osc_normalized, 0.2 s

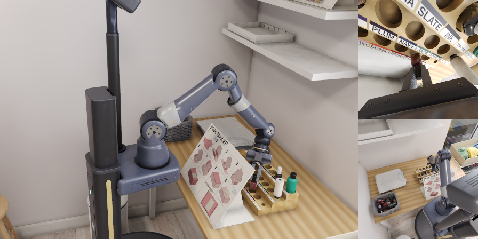R 462 -239 103, -39 -35 -85, 67 -74 0, 17. Base. Camera -482 -1271 1034, 42 80 -44, 89 -45 4

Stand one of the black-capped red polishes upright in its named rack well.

[0.000, -0.004, -0.011, 0.000, 0.000, 0.000, 0.77, 0.000, 0.000, 0.000]
